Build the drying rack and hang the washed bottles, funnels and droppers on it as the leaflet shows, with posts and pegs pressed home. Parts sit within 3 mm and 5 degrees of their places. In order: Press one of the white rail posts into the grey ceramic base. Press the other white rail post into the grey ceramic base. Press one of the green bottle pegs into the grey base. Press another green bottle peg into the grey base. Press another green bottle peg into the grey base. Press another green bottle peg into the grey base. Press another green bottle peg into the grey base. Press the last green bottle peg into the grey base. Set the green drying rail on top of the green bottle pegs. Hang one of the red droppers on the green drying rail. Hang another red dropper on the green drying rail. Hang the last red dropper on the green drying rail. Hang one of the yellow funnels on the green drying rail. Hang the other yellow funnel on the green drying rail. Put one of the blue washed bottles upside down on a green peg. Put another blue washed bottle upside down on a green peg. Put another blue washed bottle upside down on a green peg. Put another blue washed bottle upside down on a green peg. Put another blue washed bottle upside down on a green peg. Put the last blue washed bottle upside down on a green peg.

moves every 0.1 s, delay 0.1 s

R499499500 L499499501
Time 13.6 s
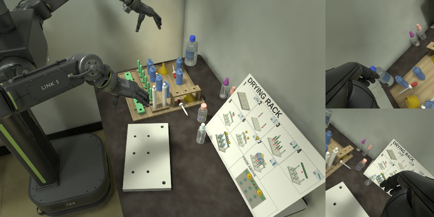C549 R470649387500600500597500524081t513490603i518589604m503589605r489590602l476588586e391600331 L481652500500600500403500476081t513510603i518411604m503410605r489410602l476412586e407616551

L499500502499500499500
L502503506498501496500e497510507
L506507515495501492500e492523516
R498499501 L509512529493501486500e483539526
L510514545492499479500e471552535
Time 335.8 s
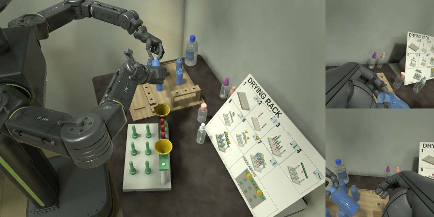C549 R488662436489574567599501515046t513510605i520568606m505569605r492534556l482533550e455619330 L489668470510555417403487479013t513475604i521451606m505450605r492465549l482466544e394645537

R496505517512500502500 L490500507478498499500
R496504516512500501500 L490500507478497498500
R497504514511500501500 L490499506478497498500
R497504512510500501500 L491500506479497498500
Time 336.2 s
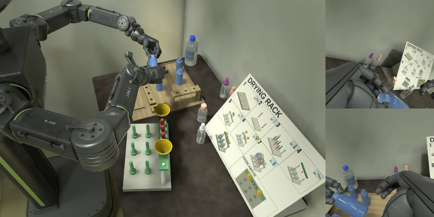C549 R487664443487563576599501516046t513510605i520568606m505569605r492534556l482533550e457626332 L486668472513532406403483481012t513475604i521451606m505450605r492465549l482466544e388651538

R497503511508500501500 L492500506480498499500
R497503509507500501500 L493500504483499499500
R497503507505500501500 L494500503486499499500
R498502505504500501500 L495500502489499499500
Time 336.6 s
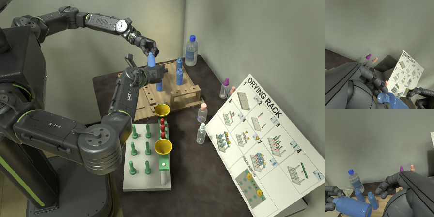C549 R487665447487555582599500516046t513510605i520568606m505569605r492534556l482533550e458633334 L483667474516510402404480482012t513475604i521451606m505450605r492465549l482466544e382660537

R498501504504500501500 L496500501492499499500
hold
hold
L499499499
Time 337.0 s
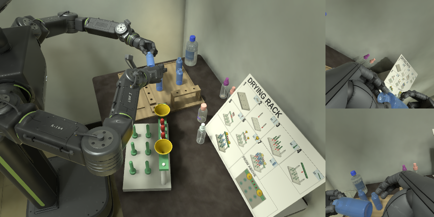C549 R486666449486552585599501516046t513510605i520568606m505569605r492534556l482533550e459636334 L482667475517499401404479483012t513475604i521451606m505450605r492465549l482466544e380664536

hold
Li498505498l500499499
hold
hold
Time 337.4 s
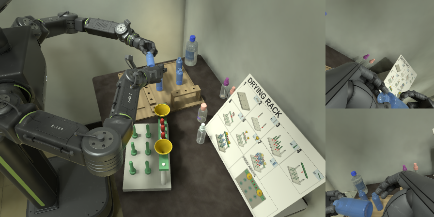C549 R486666449486551585599501516046t513510605i520568606m505569605r492534556l482533550e459637334 L482667475517499401404480483012t513475604i520451605m505450605r492465549l482465544e380665536

hold
R500500498 L499499498
hold
hold
hold
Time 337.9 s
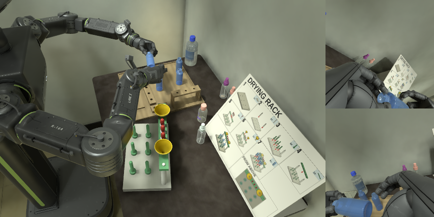C549 R486666449486551585599501516046t513510605i520568606m505569605r492534556l482533550e459637334 L482667475517499401404480483012t513475604i520451605m505450605r492465548l482465543e380665536

hold
R498501502501501500500e501500503
R496502504502501500500
R495504506503502501500
R494504507504502501500
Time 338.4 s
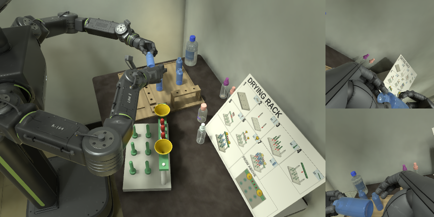C549 R486666450487550585599501515046t513510605i520568606m505569605r492534556l482533550e459637335 L482667475517499401404480483012t513475604i520451605m505450605r492465548l482465543e380665536

R495503509
R496501511
R497499511
R498499509
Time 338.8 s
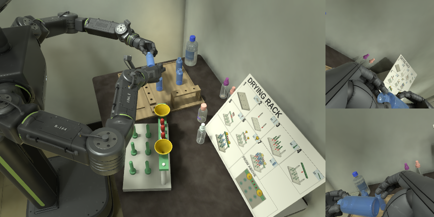C549 R485667453487547587599501514046t513510605i520568606m505569605r492534556l482533550e460640337 L482667475517499401404480483012t513475604i520451605m505450605r492465548l482465543e380665536

R498499505
R499499502
Lt500493499
hold
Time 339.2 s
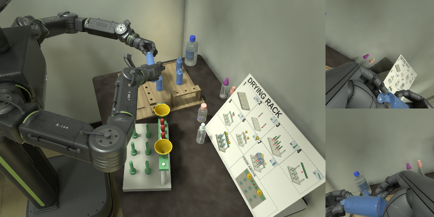C549 R484667455487547587599501514046t513510605i520568606m505569605r492534556l482533550e461641339 L482667475517499401404480483012t513475604i520451605m505450605r492465548l482465543e380665536

hold
Rt500505500i500495500m500495500
hold
Ri500495500m500495500
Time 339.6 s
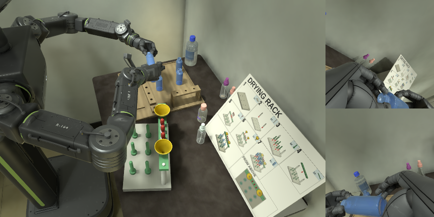C549 R485667455487547587599501514041t513513605i520566606m505566605r492534556l482533550e461641339 L482667475517499401404480483013t512476605i520451605m505450605r492465548l482465543e380665536

R499499499t500505500i500494500m500495500
Ri500494500m500495500
Rt500505500i500494500m500495500
Rt500502500i500499500m500495500
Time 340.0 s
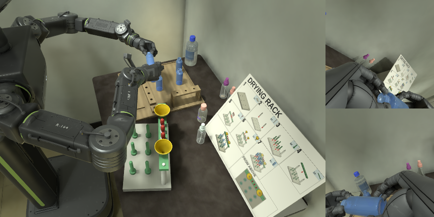C549 R485667455487547587599501514030t513517605i520559606m505560605r492534556l482533550e461641339 L482667475517499401404480483013t512476605i520451605m505450605r492465548l482465543e380665536

Ri500498499m500499499
Rt500507499i500496499m500498499r500500498l500500499
Rt500508498l500500498
Rt500508498i499496499m500497499r500500497
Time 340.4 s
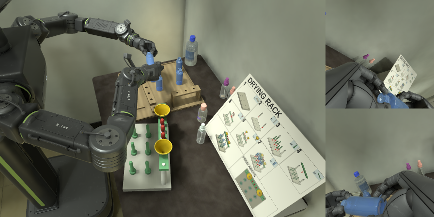C549 R485667455487547587599501514028t513518605i520558605m505559605r492534555l482533550e461641339 L482667475517499401404480484013t512476605i520451605m505450605r492465548l482465543e380665536

Ri499495499l501500498
Rr500500498l501500498
Rr500500498
hold
Rr500501498l500501499
Lt501494498i500503499
Lt500498500i500501500m500501500
Lt500501500i500499500m500499500
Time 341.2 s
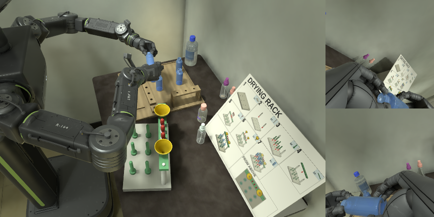C549 R485667455487547587599501514028t513518604i520558605m505559605r492535550l482534546e461641339 L482667475517499401404480483013t512476605i520451605m505450605r492465548l482465543e380665536

Lt500501500i500499500m500499500
Lt500502500i500498500m500498500
Lt500502500i500497500m500497500
Lt500505500i500493500m500494500r500500501l500500501
Lt501506500i500490500m500491500r500500503l500502502
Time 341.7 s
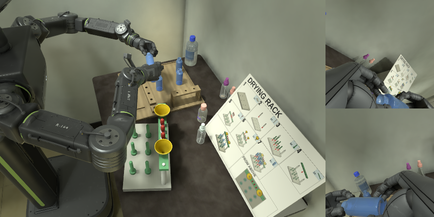C549 R484667455487547587599501514028t512518604i520558605m505559605r492535550l482534546e461641339 L482667475517499401404480483019t511479605i520448605m505447605r492465549l482465544e380665536

Lt501504500r500500503l501502503
Lr500500503l500501502
Li500498500
Lr500500502l500500501
Rt502507499l500501499 Ll500500501
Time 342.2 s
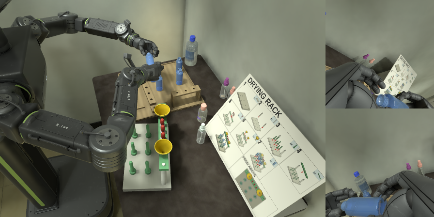C549 R484667455487547587599501514028t512518604i520558605m505559605r492535550l482534546e461641339 L482667475517499401404480483033t512484605i520439605m505439605r492465552l482467547e380665536

Ll500500501
Lt500499500r500501501l500500501
Ll500500501
Lr500501502l500500502
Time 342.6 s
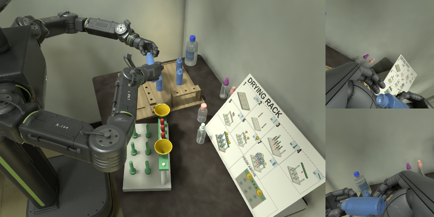C549 R484667455487547587599501514028t513518604i520558605m505559605r492535550l482535545e461641339 L482667475517499401404480483032t512483605i520438606m505439605r492466555l482467549e380665536

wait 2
R500500495 L499499503
R500500490 L498499506
R499500485499499498500 L498499508502500500500
R497499482497497496500 L499500507505500501500e500490503
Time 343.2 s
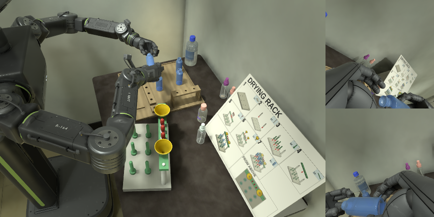C549 R485667454488547587599501514028t513518604i520558605m505559605r492535550l482535545e460641338 L482667476517499401404480483032t512483605i520438606m505439605r492466556l482467550e380665536

R496498479494493493500 L500500505508501501500e503486504
R494497477491491490500 L502501503510501501500e506483504
R494497475489489488500 L503502500513501501500e508483504
R492496474489488487500 L503502498515501501500e510481504
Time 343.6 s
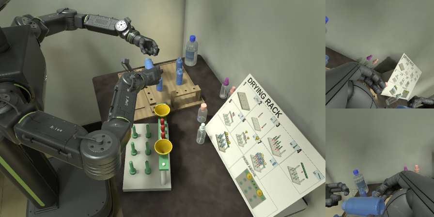C549 R483667447486555582598494521028t513518604i520558605m505559605r492535550l482535545e458637332 L482668478516508402404480482032t512483605i520438606m505439605r492466556l482467550e380661537

R492496473488488486500 L503503497517502501500
R491496473488488486500t499507499 L502503498518502501500
R491497472488488486500 L502503498519502501500
R490498472488487486500e485468485 L503503498519501502500
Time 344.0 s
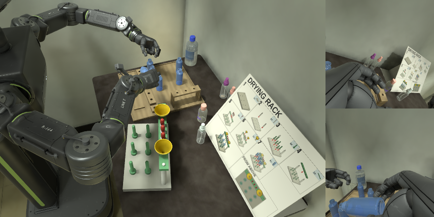C549 R481667437485568572592482536028t513518604i520558605m505559605r492535550l482535545e454629325 L483669478514527405403482481032t512483605i520438606m505439605r492466556l482467550e383655539

R491497473488487486500 L503503497519501502500
R491497473487487486500 L503503497518501501500
R491497473487488486500 L503504497518502501500
R491497473487488486500t502507499 L504504497518502501500
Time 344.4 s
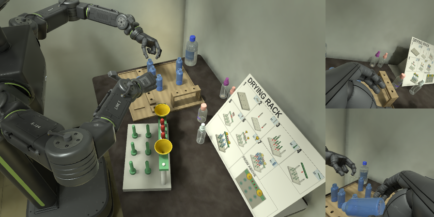C549 R478666428488579560582474552028t512518605i520557605m505559605r492535550l482535545e448618320 L485672477512546412403485479032t512483605i520438606m505439605r492466556l482467550e386648539

R491497473488488486500e480470492 L504504497519502502500
R491498473488487486500e479471493 L504503497519501502500
R491499473487487486500e479473494 L503503497519501501500
R493499473487488486500e481478493 L503502496519502501500
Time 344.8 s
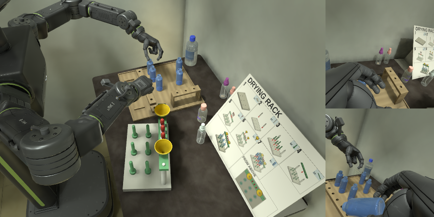C549 R476666418494588547568469566028t513518605i520557605m505559605r492535550l482535545e442609316 L486674477509564424403488478032t512483605i520438606m505439605r492466556l482467550e391645538

R495499475487488486500e483489490 L504503497519502501500
R497499476487488486500e486499487 L504503496518502501500
R498501477487487486500e488505486 L504504496518501501500
R499501477488487486500e489510486 L504503495518501501500
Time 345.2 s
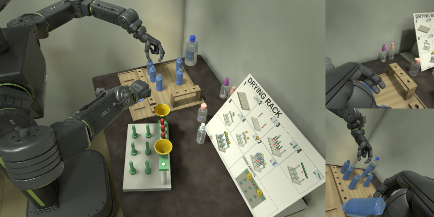C549 R475666409504594533553470579028t513518605i520557605m505559605r492535550l482535545e435605312 L488676476507579439403491478032t512483605i520438606m505439605r492466556l482467550e396643536

R501502477488487486500e491515485 L503504496519501501500
R503502477488487486500e492520484 L503505496519502502500
R504503477487487486500e492523484 L503505496519502502500
R504503476487487486500e491524485 L503505496518502502500
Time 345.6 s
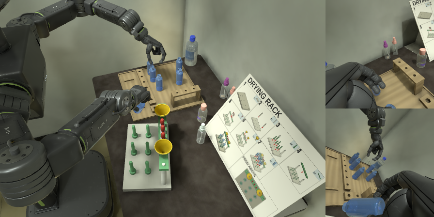C549 R476667401515596522536474590028t513518605i520557605m505559605r492535550l482535545e431610306 L489678475504590457403494478032t512483605i520438606m505439605r492466556l482467550e401640533

R504503476487488486500e491524486 L503504496518502501500
R504502476488488486500e490522487 L503504496518502501500
R503502476488488485500e490521488 L503505496518501501500
R503503477488488485500e490520489 L503506496517501501500
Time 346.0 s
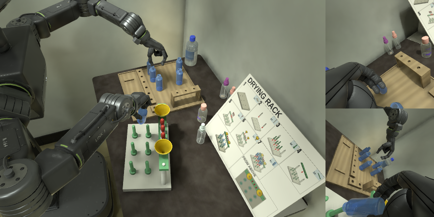C549 R478668393529595511519483597028t513518605i520557605m505559605r492535550l482535545e428618301 L490680475502597477402497479032t512483605i520438606m505439605r492466556l482467550e407637530

R503503478488488486500e490519490 L503506496516501501500
R503504480489489488500e491517492 L502507497514501501500
R502504483491491490500e493514494 L501509498511501501500
R501505487493493492500e494510495 L500512499507501500500
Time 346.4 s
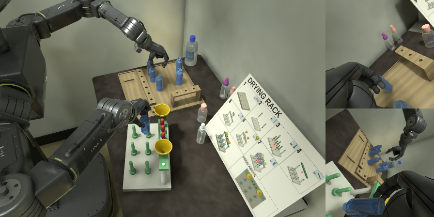C549 R480669385543590504504494600028t513518605i520557605m505559605r492535550l482535545e424625298 L491682474500600495402499480032t512483605i520438606m505439605r492466556l482467550e413636525

R500508491495496495500t500508499e497508497 L500515499504501500500
R499512495 L499517499
R500513498 L499514500
R499512500 L499511500
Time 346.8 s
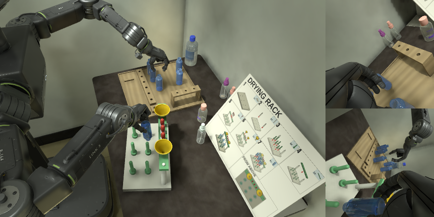C549 R481672382548588501499500600028t513518605i520557605m505559605r492535550l482535545e422628296 L492687474500600500402500481032t512483605i520438606m505439605r492466556l482467550e415637524

R499507500
L499503500
hold
hold
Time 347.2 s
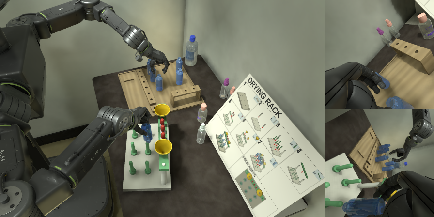C549 R481675382548588501499500600028t513518605i520557605m505559605r492535550l482535545e422629296 L492690474500600500402500481032t512483605i520438606m505439605r492466556l482467550e415638523

hold
hold
hold
R499499501 L499499501
R499499502 L499499502
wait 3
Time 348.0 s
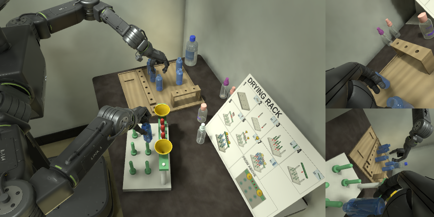C549 R481675382548588501499500600028t513518605i520557605m505559605r492535550l482535545e423629296 L492690474500600500402500481032t512483605i520438606m505439605r492466556l482467550e415638524

hold
R499500501500500501500
R499501501500500502500
R499501501500500503500
R498501500499500504500
R498502500499500504500
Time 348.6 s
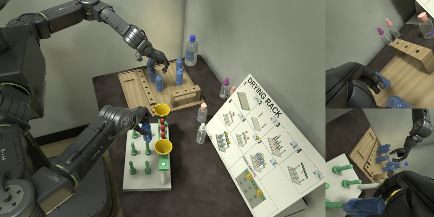C549 R481675382546589501499500600028t513518605i520557605m505559605r492535550l482535545e423629297 L492690474500600500402500481032t512483605i520438606m505439605r492466556l482467550e415638524

R498504500
R499507501
R499510501500500501500
R499511500e503506501
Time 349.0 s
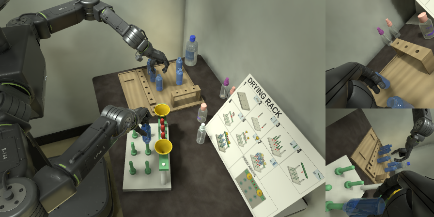C549 R481677382543590500499500600028t513518605i520557605m505559605r492535550l482535545e424628297 L492690474500600500402500481032t512483605i520438606m505439605r492466556l482467550e415638524

R499510500e502507500
R499507500
R499503500
hold
